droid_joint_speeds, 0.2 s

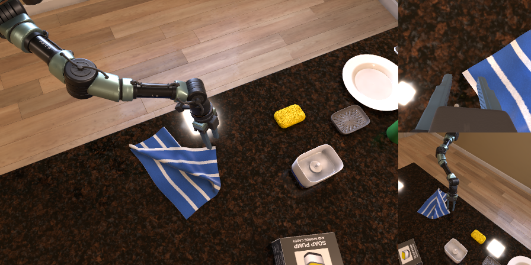R joints 26 87 -101 53 81 -64 43, 700 -13 951, 33 -6 -94, -21 -98 -1, 36. Torso joints 638. Camera 749 -486 1941, -9 44 -89, 94 33 7

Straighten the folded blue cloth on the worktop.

[-0.20, -0.12, 0.02, -0.39, 0.00, 0.06, -0.18, 0.55, 0.000]
